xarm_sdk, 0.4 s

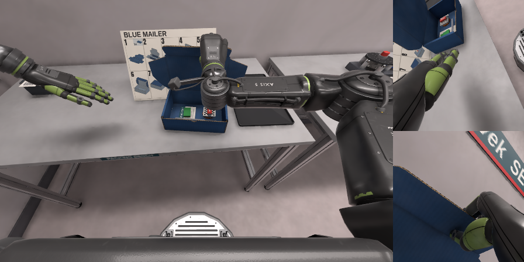R 605 -32 1090, 88 -2 -47, 47 0 88, 0, tips 15 37 124, 21 49 125, 5 49 124, -12 49 122, -27 52 109. L 442 393 983, -4 13 -99, -32 94 13, 29, tips 55 -104 74, 27 -143 97, 4 -153 102, -17 -145 98, -40 -122 85. Base. Head 0 52. Camera 98 2 1308, 61 0 -79, 0 -100 0
right.set_servo_cartesian([604.7, -31.5, 1089.8, 118.2, 0.7, 89.0])
right.set_gripper_position(0)
right.move_thumb(15.4, 36.8, 124.0)
right.move_index(20.9, 49.4, 125.3)
right.move_middle(4.8, 49.5, 124.4)
right.move_ring(-11.9, 49.4, 121.6)
right.move_little(-27.5, 51.6, 109.1)
left.set_servo_cartesian([441.8, 393.3, 983.2, 172.3, -0.1, -161.2])
left.set_gripper_position(258)
left.move_thumb(55.1, -103.9, 74.1)
left.move_index(26.9, -143.1, 97.2)
left.move_middle(4.0, -153.1, 102.4)
left.move_ring(-17.2, -144.6, 97.9)
left.move_little(-39.8, -122.4, 85.1)
base.move(0.0, 0.0, 0.0)
head.move(-0.1, 52.0)

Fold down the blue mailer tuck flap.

right.set_servo_cartesian([601.4, -30.8, 1083.1, 106.9, 1.0, 89.1])
right.move_thumb(19.2, 64.8, 111.1)
right.move_index(19.3, 34.0, 118.3)
right.move_middle(4.9, 44.5, 121.9)
right.move_ring(-11.5, 46.2, 120.2)
right.move_little(-26.9, 49.0, 108.7)
left.set_servo_cartesian([441.9, 393.2, 983.3, 172.3, -0.1, -161.2])
left.move_index(26.8, -143.2, 97.1)
left.move_middle(3.4, -152.4, 103.0)
base.move(0.0, 0.1, 0.0)
